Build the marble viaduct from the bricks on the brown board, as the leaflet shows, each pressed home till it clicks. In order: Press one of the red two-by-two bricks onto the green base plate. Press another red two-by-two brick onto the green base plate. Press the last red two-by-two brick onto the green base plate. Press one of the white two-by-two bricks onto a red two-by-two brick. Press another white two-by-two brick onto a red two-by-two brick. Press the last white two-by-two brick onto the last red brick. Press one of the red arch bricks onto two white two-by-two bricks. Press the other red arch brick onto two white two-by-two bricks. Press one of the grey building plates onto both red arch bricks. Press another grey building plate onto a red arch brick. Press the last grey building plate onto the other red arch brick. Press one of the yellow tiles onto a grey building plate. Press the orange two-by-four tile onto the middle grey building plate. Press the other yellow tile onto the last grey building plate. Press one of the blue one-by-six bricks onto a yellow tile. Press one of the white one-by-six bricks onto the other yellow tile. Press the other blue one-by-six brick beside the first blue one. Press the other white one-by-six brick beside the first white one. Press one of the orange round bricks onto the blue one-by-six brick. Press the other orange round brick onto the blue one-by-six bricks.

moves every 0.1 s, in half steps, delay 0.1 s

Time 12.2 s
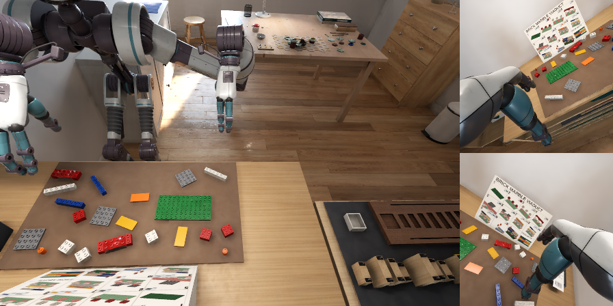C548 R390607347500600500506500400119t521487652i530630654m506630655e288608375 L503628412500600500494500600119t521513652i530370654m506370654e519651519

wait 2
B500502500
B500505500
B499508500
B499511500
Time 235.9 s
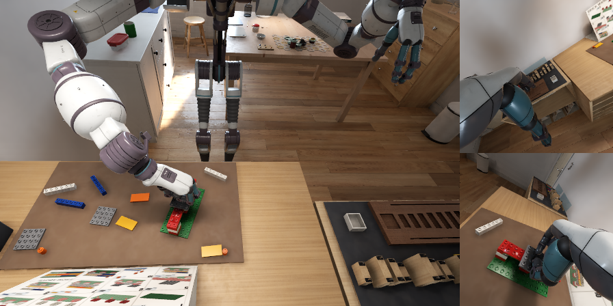C548 R471662345502600502597498478001t524542634i527572636m508554593e376575429 L639583430500600500494500600119t521513652i530370654m506370654e656606537

R500506500496500501500t500498500i500499500m500500501
R500504500496500499500t500502500
R500502500t500505500m500500501
Rt500502499i500499499
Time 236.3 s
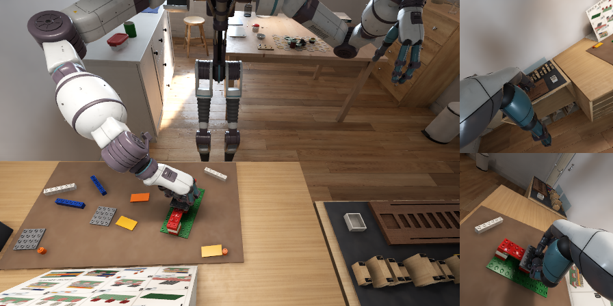C548 R471663345503600500598497478001t524542634i527571635m508554593e376575430 L639583430500600500494500600119t521513652i530370654m506370654e656606537

Rt500503498i500497498m500500497
Rt499500500i500501500m500500499
Rt500502500i500499500
R500502500t500503499i500498499m500500497
R500506500t501504499i501496499
R500510500t500500501i500502501m500500502
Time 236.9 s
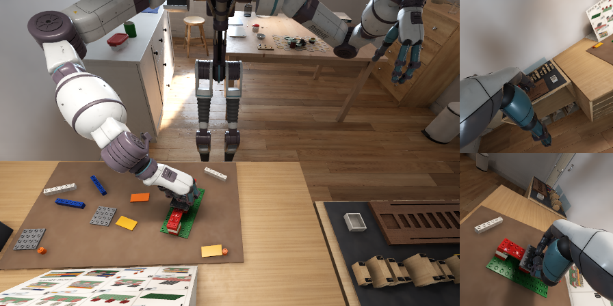C548 R471664345503600500598497478000t524545633i527569634m508554591e376576430 L639583430500600500494500600119t521513652i530370654m506370654e656606537

R500512500m500500503
R500516500
R500522500i499503502m500500501
R500528500500500502500i499504502
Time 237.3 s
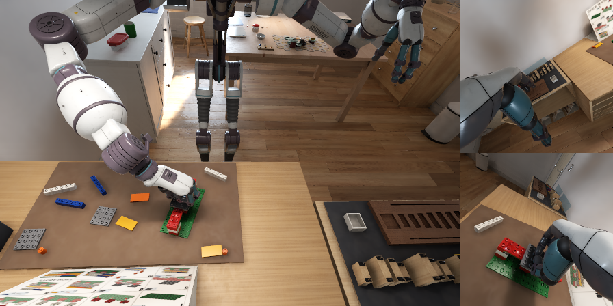C548 R471665345503600500598497478000t524547632i528569634m509554592e376577430 L639583430500600500494500600119t521513652i530370654m506370654e656606537

R498532500t500498502i499504503e506506497
hold
Rt500497503i498505504
Rt500499501i499503502
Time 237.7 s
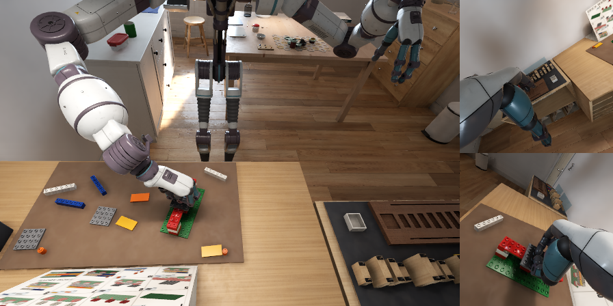C548 R471666345503600499597497478000t524547631i528569633m509554593e377577429 L639583431500600500494500600119t521513652i530370654m506370654e656606537

Rt500501500i499500501m500500497
R500522500t501502500i500499501m500499496
R500512500t501503500i500498501
R498500500t501503500m500500496
R498492500m500500496
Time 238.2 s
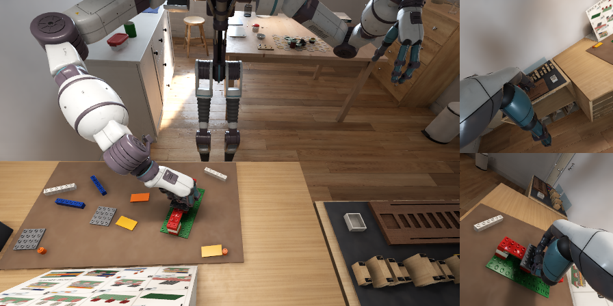C548 R472666345503600500597497478000t524548631i528567632m509553589e377577429 L639584430500600500494500600119t521513652i530370654m506370654e656606537

R498488500t500501500m500500496
R498482500t499496502i499504502m500500506
R500500500m500501507
hold
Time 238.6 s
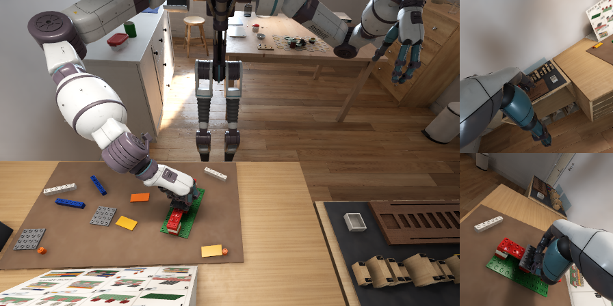C548 R471664345502600500598498478000t524549631i528568634m509553587e376575430 L639583430500600500494500600119t521513652i530370654m506370654e656606537

hold
hold
hold
R496484502t500499500i500501500
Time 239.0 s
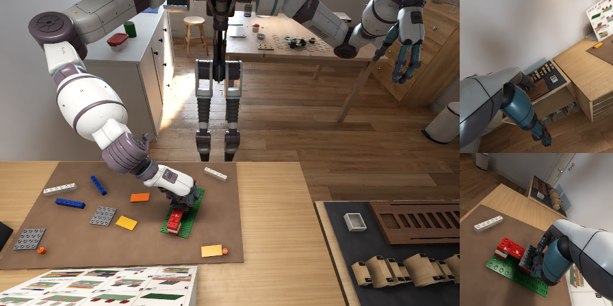C548 R472664344502600500598498478000t524546633i527571635m509555592e376576429 L639583430500600500494500600119t521513652i530370654m506370654e656606537

R488466500502500500500t500495500i499504500
R457464495502498500500t500492500i499507500
R425478494504496499500t500489501i499510500e468490520
R400494493504496499500t500489501i498511500e465496525
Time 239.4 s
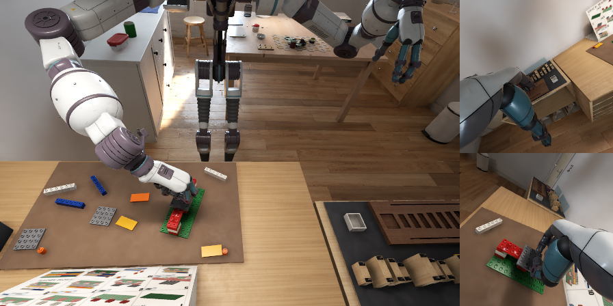C548 R468659344502600500598498479003t524542633i527575635m509555593e373574431 L639583430500600500494500600119t521513652i530370654m506370654e656606537

R392504490502496500500t501490500i499511500e469504526
R392518490502494500500t500489500i498511500e477510525
R396528489504494499500t498488506i498511506e484516518
R398534489504496499500t497492507i498506506e490518513
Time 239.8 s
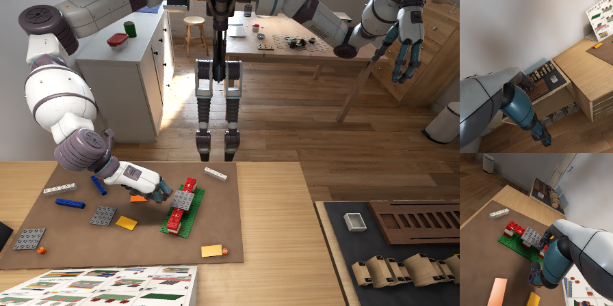C548 R446659342503600502598497482023t524529633i525589635m509555593e366574437 L639583430500600500494500600119t521513652i530370654m506370654e656606537

R398540491502496502500i499505506e493518511
R398536489502496502500t499498503i499502503e501516506
R400542491502496502500e508520501
R412538489502496500500e512520496
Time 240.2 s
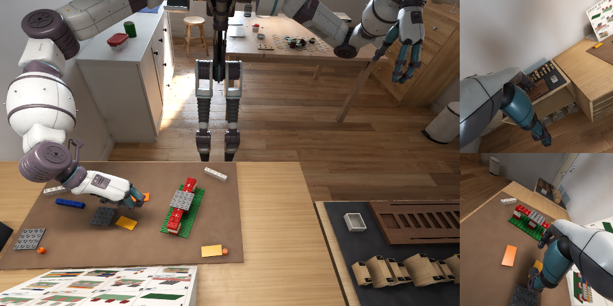C548 R424667340503600504599497485035t521520640i523597643m509555593e365578439 L639583430500600500494500600119t521513652i530370654m506370654e656606537

R426532491502496502500t501499501
R447528495
R465522494500498502500
R484520498
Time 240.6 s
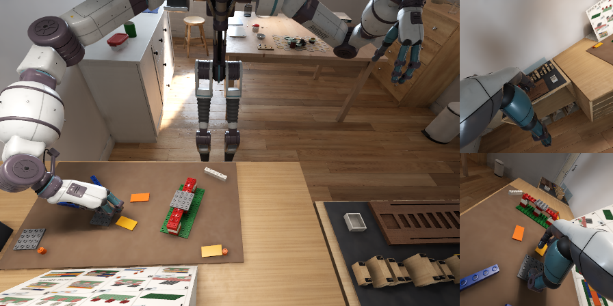C548 R407674338504600505599497488037t522519642i523598643m509555593e367582438 L639583430500600500494500600119t521513652i530370654m506370654e656606537

R496514501
R502506500
hold
hold
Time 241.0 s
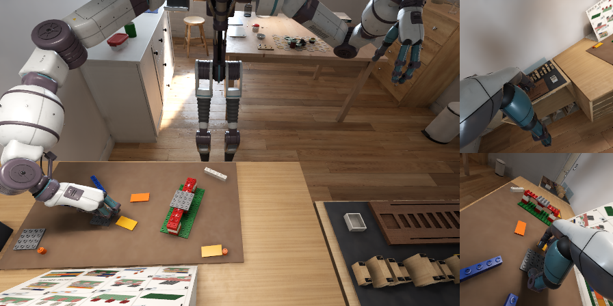C548 R405676338503600505599497488037t522519642i523598643m509555593e369584438 L639583430500600500494500600119t521513652i530370654m506370654e656606537

L500500500
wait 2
R496510499
R494520497
R496524497
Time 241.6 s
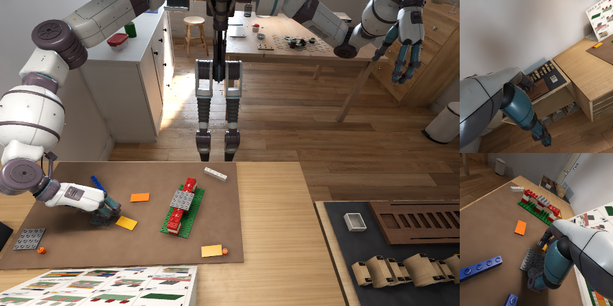C548 R405677338503600505599497489037t522519642i523598643m509555593e369585437 L639583430500600500494500600119t521513652i530370654m506370654e656606537

R500518498
R500510500
R500506500
hold
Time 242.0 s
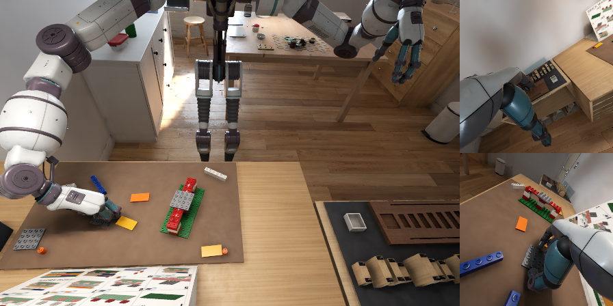C548 R404681337503600505599497488037t522519642i523598643m509555593e371587437 L639583430500600500494500600119t521513652i530370654m506370654e656606537

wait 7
Rt501500500
R500504500
hold
hold
hold
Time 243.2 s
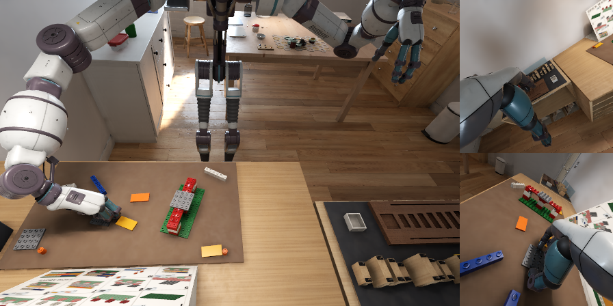C548 R404681337503600505599498488037t523519641i523598643m509555593e372587436 L639583430500600500494500600119t521513652i530370654m506370654e656606537

R500506500
hold
Rt500499501
hold
hold
Rt499499501
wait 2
Rt500503494i501496494
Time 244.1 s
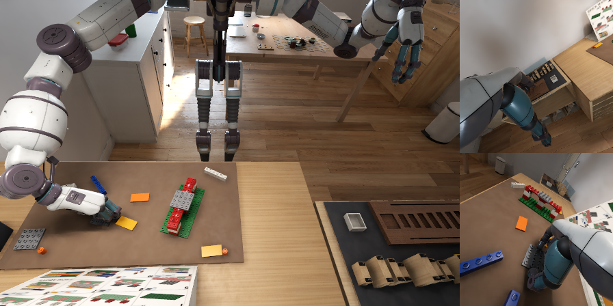C548 R404681337503600505599498488037t523519642i523598643m509555593e372587436 L639583430500600500494500600119t521513652i530370654m506370654e656606537

Rt501505492i502495492
Ri501495493
Rt500501502i500499502
Rt499502503i500495502m500500497
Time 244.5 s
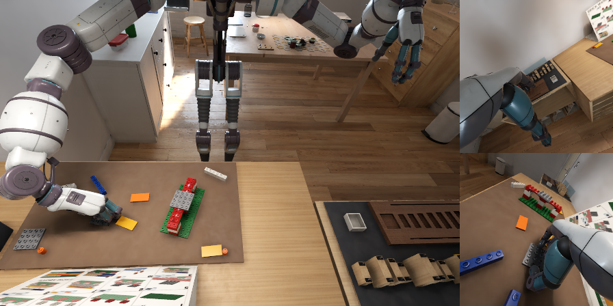C548 R404682337503600505599498489033t524522635i524596637m509555593e372587436 L639583430500600500494500600119t521513652i530370654m506370654e656606537

Rm500499496
Rt500504499i501495498
Rm500500496
Rm500500496
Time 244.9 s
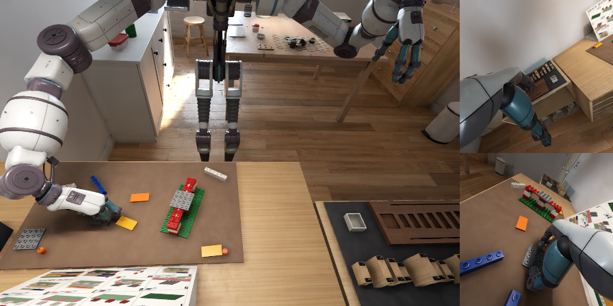C548 R404681337503600505599498488033t523521638i524595639m509554589e372587436 L639583430500600500494500600119t521513652i530370654m506370654e656606537

Rm500500496
Rm500500496
R500498500
R500496500m500501497
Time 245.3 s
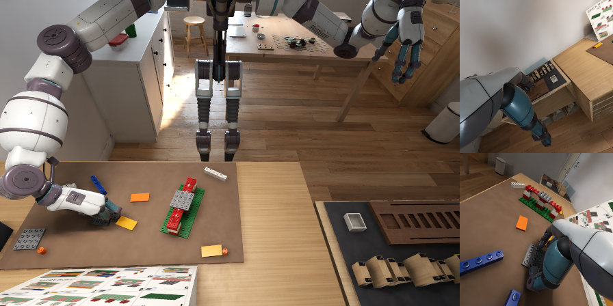C548 R404682337503600505599498489033t523521637i524595639m509554584e372587436 L639583430500600500494500600119t521513652i530370654m506370654e656606537

R502484502
R506470503e484478504
R525458509e475470509
R553454519500502500500e468470518
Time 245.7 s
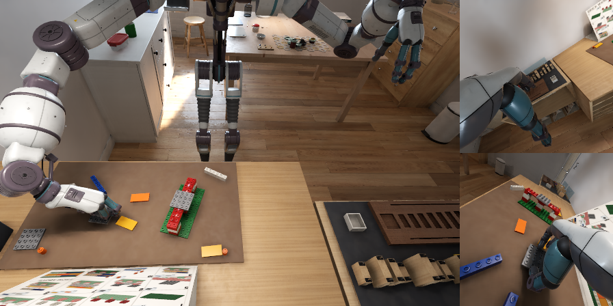C548 R405677338503600505599498488033t523521638i524595639m509555581e370585437 L639583430500600500494500600119t521513652i530370654m506370654e656606537

R578458528500504500500e466474520
R591462531500504500500e474476516
R597468532502504500500e483480508
R599466532502506498500e487480506
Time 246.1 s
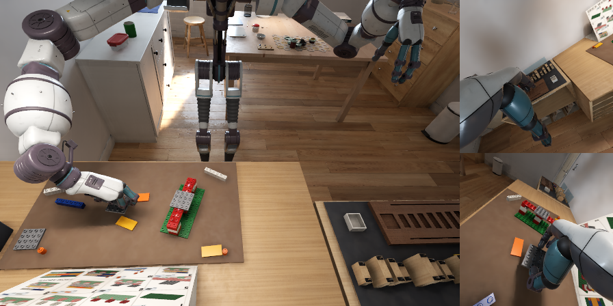C548 R420669343502600505599499486033t523521638i524595639m509555581e364579441 L639583430500600500494500600119t521513652i530370654m506370654e656606537

R599466534e490480503
R597466534500504498500
R597470534500504500500
R599472534500504500500
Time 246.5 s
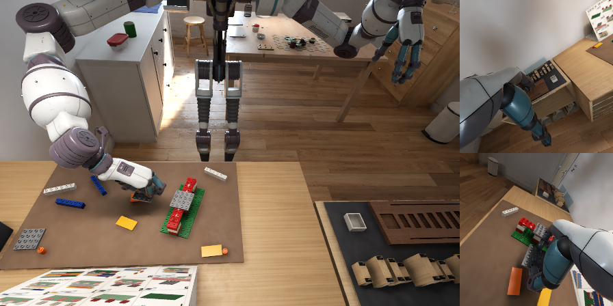C548 R441662350502600505599499483033t523521638i524595639m509555581e362574441 L639583430500600500494500600119t521513652i530370654m506370654e656606537

R599482534502504498500e514486484
R597490534502504498500e520486479
R588496529500504500500e521492479
R576504526500504500500e520500481
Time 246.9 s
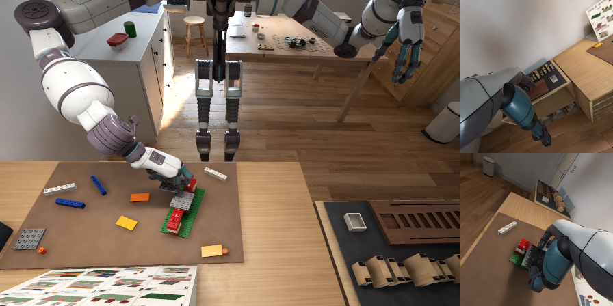C548 R462658357502600506598499480033t523521638i524595639m509555581e364571438 L639583430500600500494500600119t521513652i530370654m506370654e656606537

R557510519e516502484
R534516512
R515520506
R506514501
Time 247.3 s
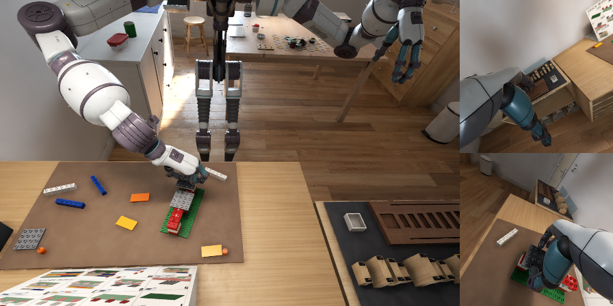C548 R474660362502600506597499478033t523521638i524595639m509555581e368571434 L639583430500600500494500600119t521513652i530370654m506370654e656606537

R502508500
R500504500
hold
R500502498
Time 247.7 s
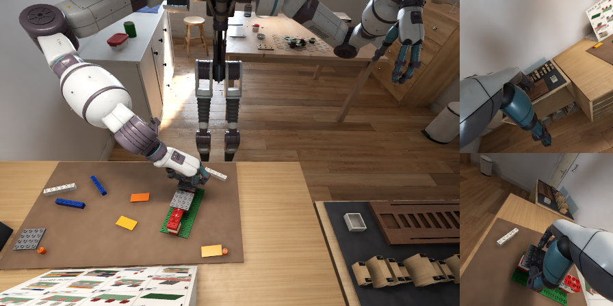C548 R475662362502600506598499478033t523521638i524595639m509555581e369573434 L639583430500600500494500600119t521513652i530370654m506370654e656606537

hold
hold
hold
hold
R498504502504502499500
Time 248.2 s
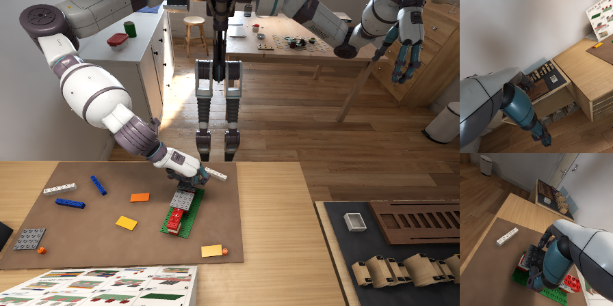C548 R475662361502600506598499478033t523521638i524595639m509555581e369573434 L639583430500600500494500600119t521513652i530370654m506370654e656606537

R498510502508502499500
R498510500508500499500
R500508500
hold
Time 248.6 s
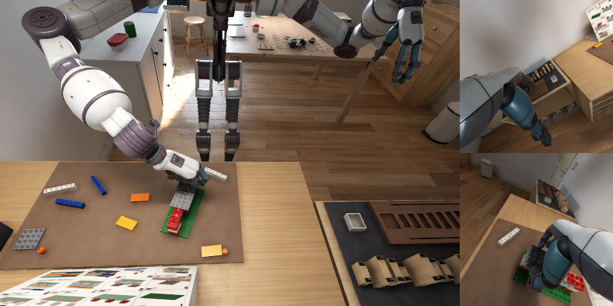C548 R475664362503599510597499477033t523521638i524595639m509555581e370574433 L639583430500600500494500600119t521513652i530370654m506370654e656606537

R500504500
R500502498
R500502498
R499500496
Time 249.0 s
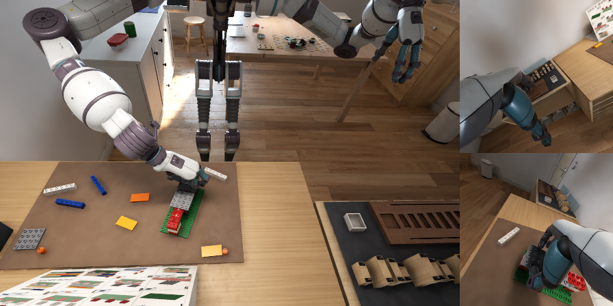C548 R475665362503599510597499477033t523521638i524595639m509555581e370575433 L639583430500600500494500600119t521513652i530370654m506370654e656606537

R499500496
R500502498
R500504500
hold
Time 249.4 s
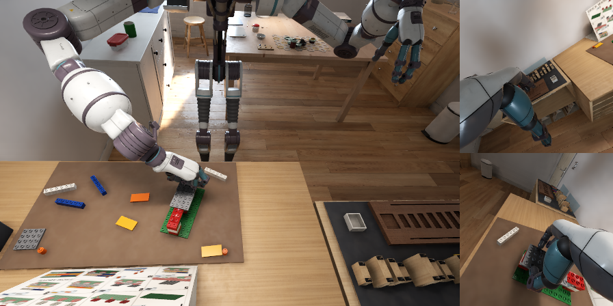C548 R475665361503599510597499477033t523521638i524595638m509555581e371575433 L639583430500600500494500600119t521513652i530370654m506370654e656606537

hold
hold
R500502500
hold
R502502500
hold
hold
R502502500
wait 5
Rt500502500i500498500
R500500500t501500500i500499500
Rt500499501i500501501
R500496500t499499502i500501502
R500490500i499502503
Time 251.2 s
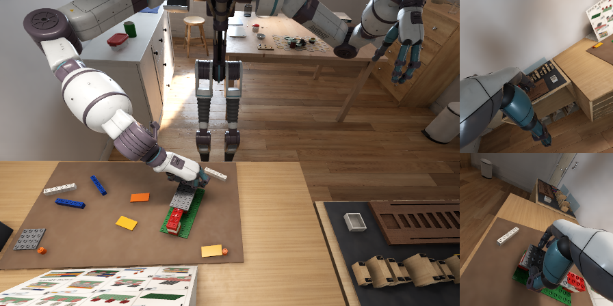C548 R475665361503599510597500477034t524521638i524595639m509555581e371575433 L639583430500600500494500600119t521513652i530370654m506370654e656606537

R500484500t499497505i499503505m500500502
R500482498t499497505i498503505m500499506
R499482496m500500507
Rm500500507
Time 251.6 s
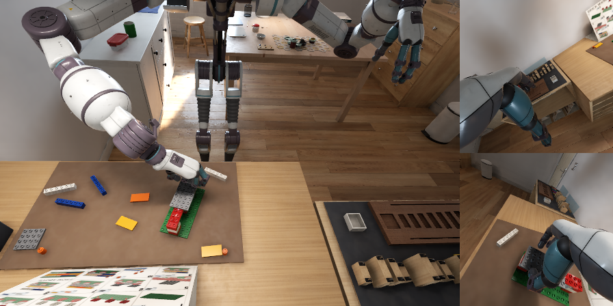C548 R475662361503599510597499477039t523518643i523599644m509555584e370574433 L639583430500600500494500600119t521513652i530370654m506370654e656606537

Rm500500506
R500500500i500499500
hold
hold
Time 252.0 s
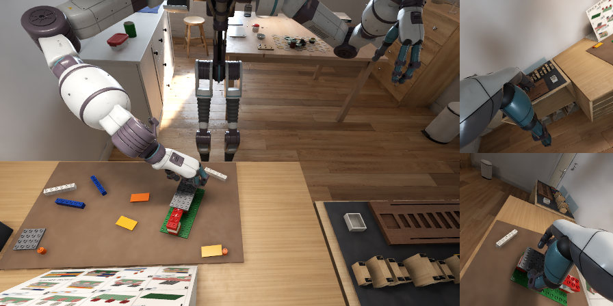C548 R475661361503599510597499477039t522517644i522599645m509554592e370574433 L639583430500600500494500600119t521513652i530370654m506370654e656606537

hold
R500504500498500500500t501504494i501497494
R500504500496500501500t502507489i502493490
R500504500496500501500t502510490i502491491e498494500
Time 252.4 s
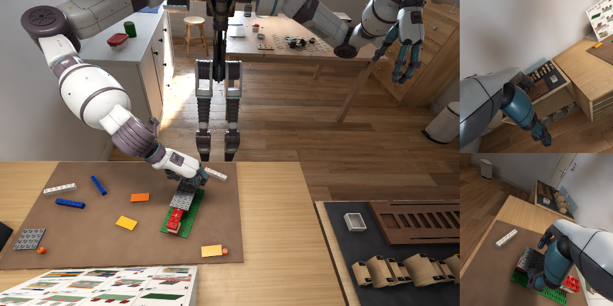C548 R475661361503600509597499477035t522520641i523596642m509554592e370574433 L639583430500600500494500600119t521513652i530370654m506370654e656606537

R500504500496500501500t501510494i502491495e498494500
R500504500496500501500t500509499i501490499e498498502
R500504500496500501500t500506500i501490500e498500502
R500502500496500499500t500504500i501489500e496498502
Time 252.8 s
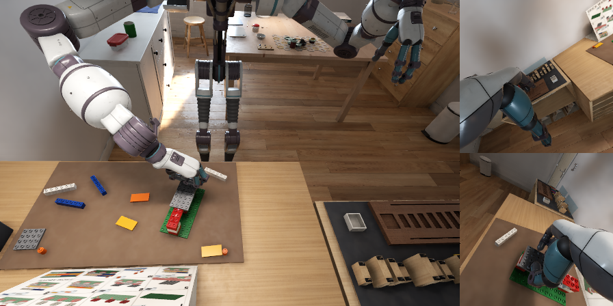C548 R475662360502600506597499477018t524531633i525584635m509554592e370573433 L639583430500600500494500600119t521513652i530370654m506370654e656606537

Rt500504500i501489500e496500502
R500504500496500501500t501507500i501495500
R500502500496500501500t500508500i500495500
R500504500496500501500t500509500i500498500
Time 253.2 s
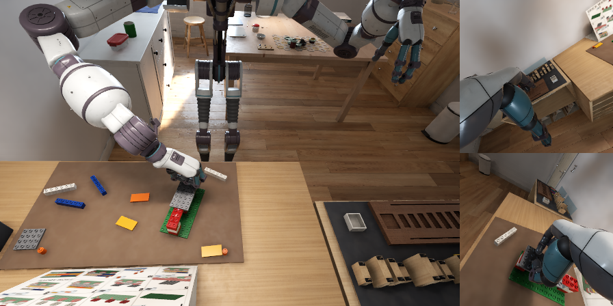C548 R475662360503600503597498477006t524538634i527573636m509554592e369573434 L639583430500600500494500600119t521513652i530370654m506370654e656606537

R500504500496500501500t500497499i500498499
R500504500496500501500t501499498i501496498m500500498
R500504500496500501500t500500499i500499500m500500501
Rt500504501i500500501
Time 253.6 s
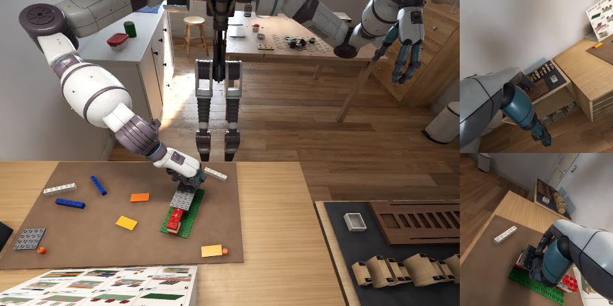C548 R475663360502600501597498477003t524539633i527571635m509554592e369573434 L639583430500600500494500600119t521513652i530370654m506370654e656606537

Rt500505501
Rt500501500i500499500
Rt500503498i500497498m500500497
Rt500501500i500501500m499500500
R500502500
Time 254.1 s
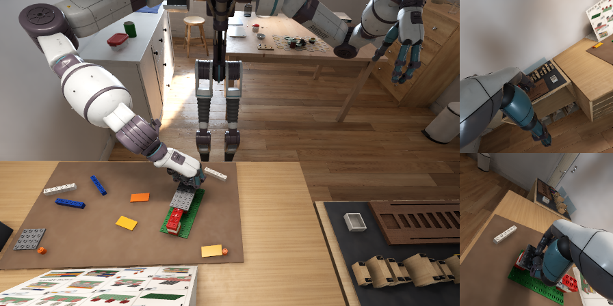C548 R475663360502600500597498477000t524545632i527569634m509554592e369573434 L639583430500600500494500600119t521513652i530370654m506370654e656606537

R500506500m500500501
R500510500
R500514500
R500518500
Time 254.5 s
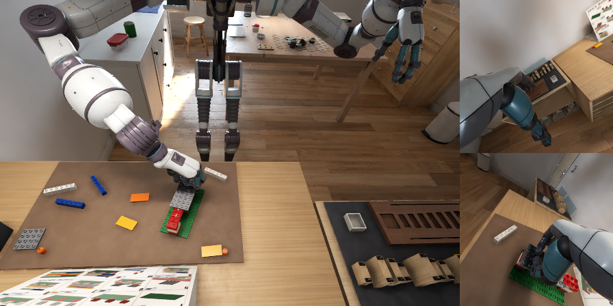C548 R475664360502600500597498477000t525545633i527571635m508554593e369573434 L639583430500600500494500600119t521513652i530370654m506370654e656606537

R498524500
R498528502
R496532502t500500501i500500501
Rt500502500i500499500m500500497
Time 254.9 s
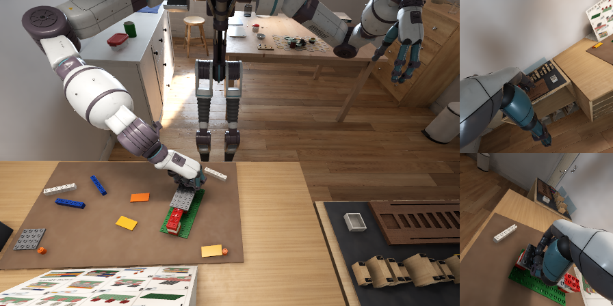C548 R475666360503600500597497477000t524546632i528570633m509554593e369575434 L639583431500600500494500600119t521513652i530370654m506370654e656606537

Rt500504499i500497500m500499496
hold
Rt501502500m500500496
Rm500500496
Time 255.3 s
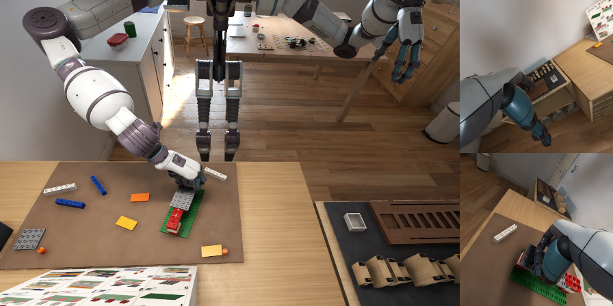C548 R476666360503600500597497477000t524549630i528567631m509553589e369575434 L639583431500600500494500600119t521513652i530370654m506370654e656606537

R494510503
R494500503t501500501i500501502m500500496
R496496501t500500501m500500496
R496492499t500500501i500501502m500500496
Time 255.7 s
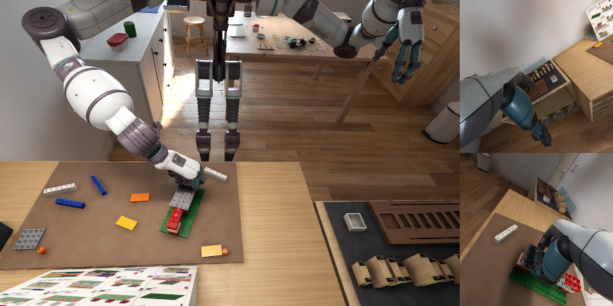C548 R475666360502600500597498477000t525549631i528567633m509554584e369575434 L639583430500600500494500600119t521513652i530370654m506370654e656606537

R498486500t500497502i499504503m500500508
R500500500m500501511
Rm500501509
Rm500501504
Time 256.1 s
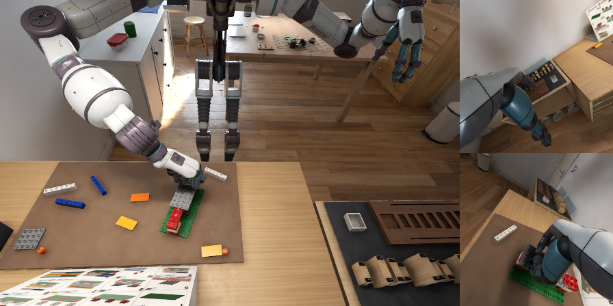C548 R475665360502600500597498477000t525547633i527571635m509554591e368574435 L639583430500600500494500600119t521513652i530370654m506370654e656606537

hold
hold
R500498502
R500494502
R500490500
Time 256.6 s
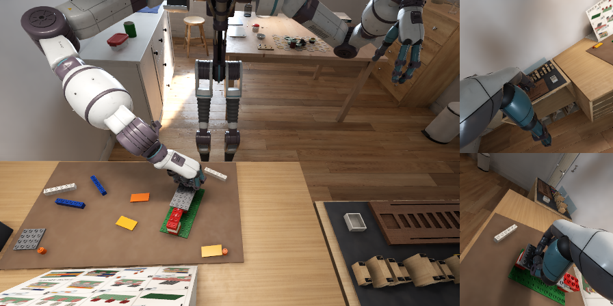C548 R475665360502600500597498477000t525546633i527571636m509554593e369575435 L639583430500600500494500600119t521513652i530370654m506370654e656606537

R500490500
hold
hold
hold
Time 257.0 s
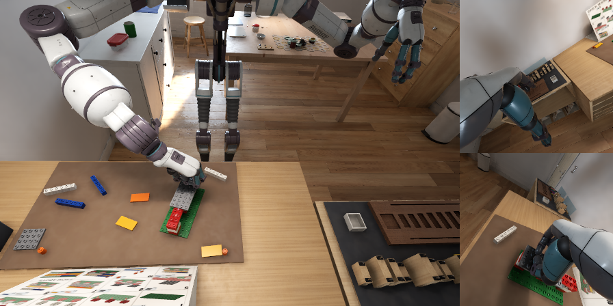C548 R475663360502600500597498477000t525546633i527571636m509554593e368574435 L639583430500600500494500600119t521513652i530370654m506370654e656606537

hold
R496484497500502500500t500498501i500501500
R483470494502506500500t499494500i499505499
R454470484502514500500t500491500i499508499
R424484476502522500500t500489501i499510500e463480529
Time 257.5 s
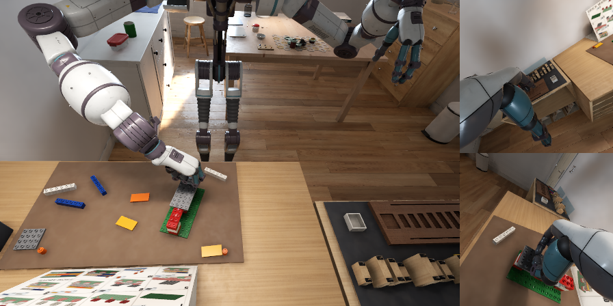C548 R473660359502600500597498476000t524544633i527573635m509554593e367572436 L639583430500600500494500600119t521513652i530370654m506370654e656606537

R407494466502528500500t500489500i499511500e460482533
R400500463500532498500t500490499i499511500e460488535
R396508463500532500500t500490501i498511501e464492535
R396510463500532500500t497488508i497511507e468494534
